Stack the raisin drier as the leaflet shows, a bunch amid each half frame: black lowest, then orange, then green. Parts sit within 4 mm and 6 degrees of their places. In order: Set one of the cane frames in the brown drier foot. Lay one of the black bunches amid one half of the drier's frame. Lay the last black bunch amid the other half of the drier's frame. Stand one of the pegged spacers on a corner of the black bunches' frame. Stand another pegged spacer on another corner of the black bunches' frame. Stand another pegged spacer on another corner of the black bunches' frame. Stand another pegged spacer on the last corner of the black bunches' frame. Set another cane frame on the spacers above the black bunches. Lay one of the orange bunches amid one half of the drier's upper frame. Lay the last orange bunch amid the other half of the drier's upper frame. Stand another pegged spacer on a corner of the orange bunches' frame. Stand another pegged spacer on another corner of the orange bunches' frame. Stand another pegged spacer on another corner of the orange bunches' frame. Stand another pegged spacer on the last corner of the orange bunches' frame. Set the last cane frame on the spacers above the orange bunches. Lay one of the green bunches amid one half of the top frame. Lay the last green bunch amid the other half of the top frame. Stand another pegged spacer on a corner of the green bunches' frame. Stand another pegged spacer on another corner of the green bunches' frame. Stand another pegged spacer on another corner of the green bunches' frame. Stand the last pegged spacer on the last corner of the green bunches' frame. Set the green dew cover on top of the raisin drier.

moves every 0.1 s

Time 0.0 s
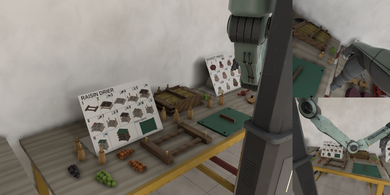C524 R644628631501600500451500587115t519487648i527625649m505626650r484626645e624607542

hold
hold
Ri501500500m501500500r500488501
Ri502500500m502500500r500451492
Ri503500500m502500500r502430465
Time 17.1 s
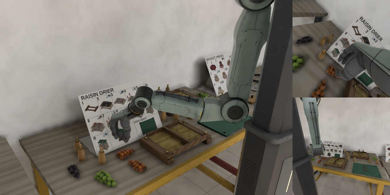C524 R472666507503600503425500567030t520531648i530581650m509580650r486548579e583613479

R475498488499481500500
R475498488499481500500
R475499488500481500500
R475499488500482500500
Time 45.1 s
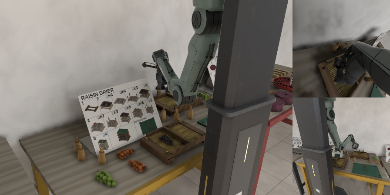C524 R525667652503599486532513594019t522528629i523582630m508552582r487550573e549633553

B479500497
B471500496
B464500495
B458500494
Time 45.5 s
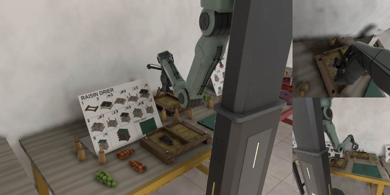C524 R533666642503599486533513594019t522528629i523582630m508552582r487550573e556633543

B452500493
B447500493
B443500493
B440501492
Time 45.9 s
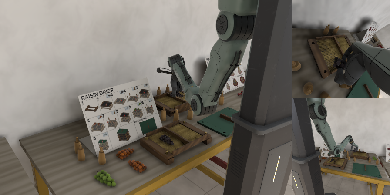C524 R548666623502599486535513593019t522528629i523582630m508552582r487550573e568633524

B438501492
B438500494
B439500494
B440501491
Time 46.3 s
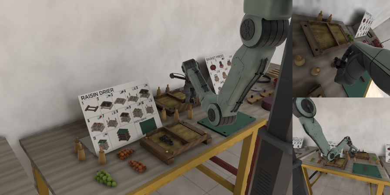C524 R565666600502599486537513592020t522528629i523582630m508552582r487550573e583633500

B442501492
B445500495
B450500495
B456500494
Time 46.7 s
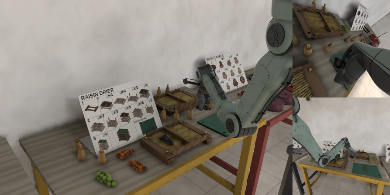C524 R579666580501599486539513591020t522528629i523582630m508552582r487550573e596633479

B463500495
B469500496
B476500496
B485500498
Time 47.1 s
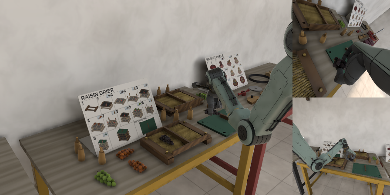C524 R588666568501599486540513591020t522528629i523582630m508552582r487550573e603633467

B493500499
hold
hold
hold
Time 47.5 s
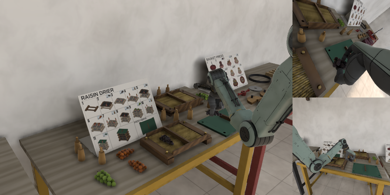C524 R589666567501599486540513591020t522528629i523582630m508552582r487550573e604633466

hold
R494500496500503500500
R485502494500507500500
R477505491499512499500
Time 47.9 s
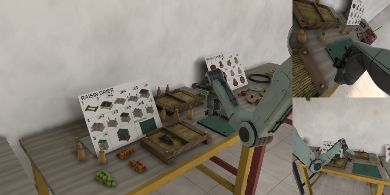C524 R586667565500599486545513589020t522528629i523582630m508552582r487550573e602633465

R471506489498515499500
R469505488499516500500
R469504487499516500500t501502500i501496499r500500499
R467505486498517500500m500501499r500500498
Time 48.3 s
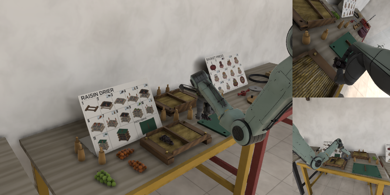C524 R573669560497599484565514575019t522528629i523582630m508552582r487550573e595631467

R466506486498517500500t500503499m500501497r500500497
R467507487498516500500t500504498i501496498r500501497
R468508488499516501500m500500497
R473509489499514501500m500500497r500501498
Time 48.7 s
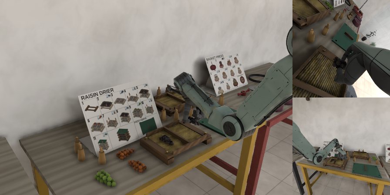C524 R558672555493598484582515556019t523529629i523582630m508553578r487551569e587627470

R479510491498511500500i500495498
R486511496499507501500
R493512499499504501500
R498509499
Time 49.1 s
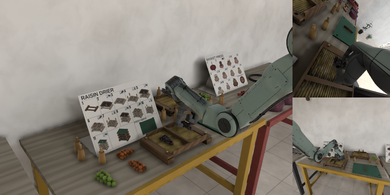C524 R551678553491598483588516545019t523529629i523582630m508553576r487551568e583625472

R499505500
R500502500t499502499
Rt499500500i501497499m500500501r500500501
Rm500500503r500499503
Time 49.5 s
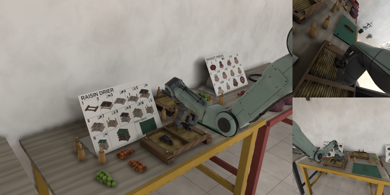C524 R551679552490598483588517545019t523529629i523582630m508553576r487551568e583625472

Rm500499504
R500501500501499500500i500497499m500499504r500499503
R500506499501497500500
R500510498500496500500
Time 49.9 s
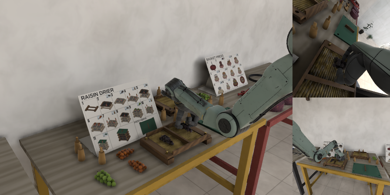C524 R551680552491598484587516547019t523529629i523582630m508552581r487550572e583626471

R500512499500497500500
R500512500
R500509500
R500505499
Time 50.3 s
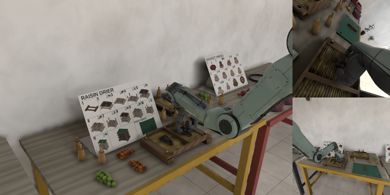C524 R551685552491598483585516549019t523529629i523582630m508552581r487550572e583626471

hold
hold
hold
Ri500498499m500500501r500500501
Ri500499500m500500501
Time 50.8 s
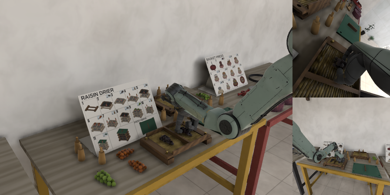C524 R551685552491598483586516549019t523529629i523582630m508552581r487550572e584626471

Rt500499500i500501500m500500499r500500499
Rm500500499r500500499
Rt500498500i500501500
Ri500501500
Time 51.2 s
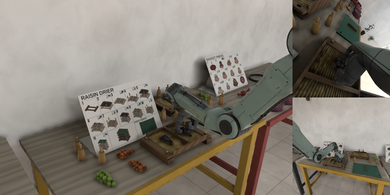C524 R551685552491598483586516549021t523527629i523583630m508552581r487550572e584626471

Rt500497500i500504500m500500501r500500501
Ri499505500m500500505r500499504
Rm500500506r500499506
Rm500500506r500499505
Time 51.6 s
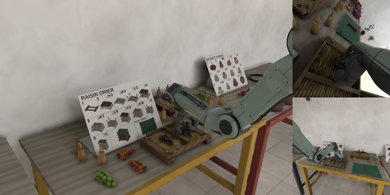C524 R551685552491598483586516549026t523525629i522587630m508552585r487549576e584626471

R500499500t500500499r500499504
R500491501m500500502
R500483502500499500500
R498478510501495500500
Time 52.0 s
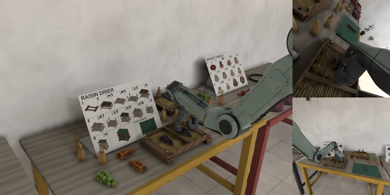C524 R551682552491598483585516550026t523525628i522588630m508552589r487548579e583626471

R496477518502491499500
R495480522502489498500
R495485522502490499500
R496491516501493500500
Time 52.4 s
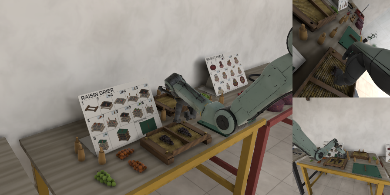C524 R549673561495599485577513562026t523525628i522588630m508552589r487548580e581623475

R498494509501496500500
R500497503501498500500m500500501
R500499501501499500500
hold
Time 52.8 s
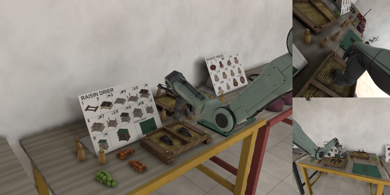C524 R549671563496599486574513566026t523525628i522588630m508552590r487548580e581622476

hold
Rt500499501i500501502
Rt500494510i500509512m499501513
Rt500482519i503523519m498512537
Rt498470517i503531514m499545554
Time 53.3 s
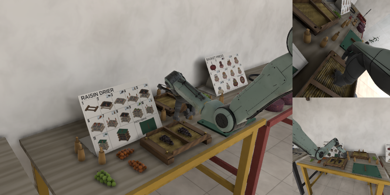C524 R549672563496599486574512566041t523517640i522600644m507553607r487548580e581622476

Rt500472508i506524505m501569543
Rt498483501i507512500m502550521
Rm502528501
Rt498497499m501512499
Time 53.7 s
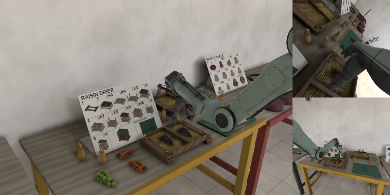C524 R549672563496599486574513566113t521489648i530625649m508618651r487548580e581622476

Rm500508499
hold
hold
R500499505501498500500t500508501i500497500m500496500
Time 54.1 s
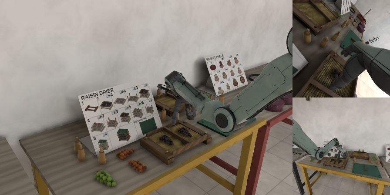C524 R549672564496599486574512566115t520488647i531624650m508625650r487548580e581622476

R499497510501495499500t500511501i500494500m500493500
R498495516502492499500t500513501i500492500m500490500
R497494521503490500500t499511500i500492499m500490500
R496493525503488500500t499511500i500492499m500489500
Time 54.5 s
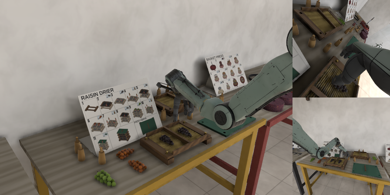C524 R548669571498599489565510575090t520504649i530612650m508613650r487548580e581621478

R496493527503487499500t500511500i500491500m500489500
R496493528504487500500t500511500i500490500m500489500
R495492529504487500500t500511500i500490500m500490500
R495493528504487500500t500510500i500490500m500490500
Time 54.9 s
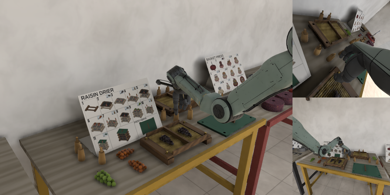C524 R546666584501600493549505587063t519517649i530599650m508599650r487548580e580617484

R496493528504487501500t500509500i500490500m500489500
R497495527504487501500t500508500i500489500m500489500
R497497525504488501500t500497500i500498500m500498500
R498503519503491501500t500502500i500498500m500499500r500500499
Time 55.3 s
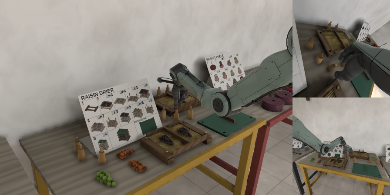C524 R545665595502600498532502595048t519523649i530590650m508590650r487548580e581613489

R498507513502494501500t500499500i500498500m500499500r500501500
R499508507t500504500i500495500m500495500
R500507502501499500500t500504500i500495500m500495500r500500501
Ri500498500m500499500r500500499
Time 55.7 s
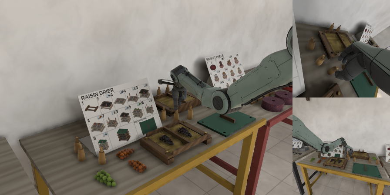C524 R544668598502600499527501596040t519526649i530585650m508585650r487549580e581612491

Rt500501500i500499500m500499500r500499500
Rt500501500i500499500
Rr500500501
R500502500
R501511500
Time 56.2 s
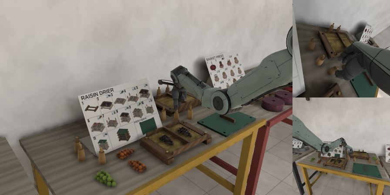C524 R544668597501600499527500596038t520528649i530584650m508585650r487548580e581612491

R501521500500500501500
R501526500
R500527501
R500522501
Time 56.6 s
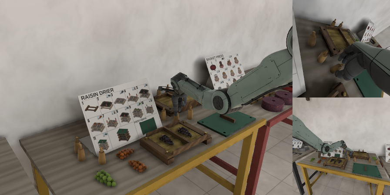C524 R544679598501600499527501596038t520528649i530584650m508585650r487548580e581612492

R500515500
R500509499
R500505499
R500502499
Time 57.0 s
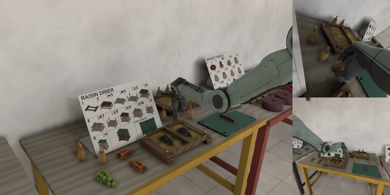C524 R544684597501600499527501596038t520528649i530584650m508585650r487548580e581611492

R500501500
hold
hold
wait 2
Rt500503500i500496500m500497500
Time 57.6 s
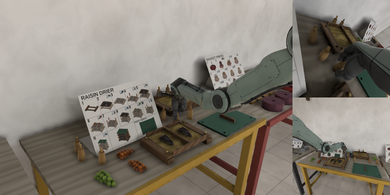C524 R544684597501600499527500596038t520528649i530584650m508585650r487548580e581611492

Rt500505500i500495500m500495500
Rt500505500i500494500
Rt500505500i500494500m500495500
Rt500504500i500494500m500495500
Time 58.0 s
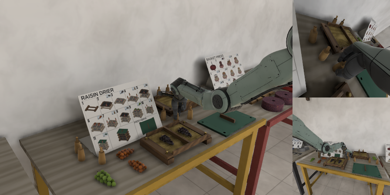C524 R544684597501600499527500596026t520533649i530577650m508580650r487548580e581611492

Rt500504500i500494500m500495500
Rt500499500i500499500m500495500
Rt500501499i500498499m501500500
Rt500507498i500496498m500499499r500500499
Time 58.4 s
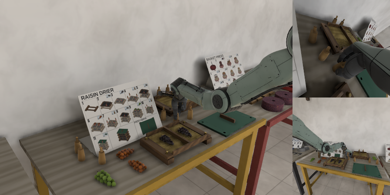C524 R544684598501600499527500596023t520533649i531575650m508575650r487548580e581611492

Rt501512497i499494498m500498498r500500496
Rt501511498m499496499
Rm500496499r500500496
Rr500500497
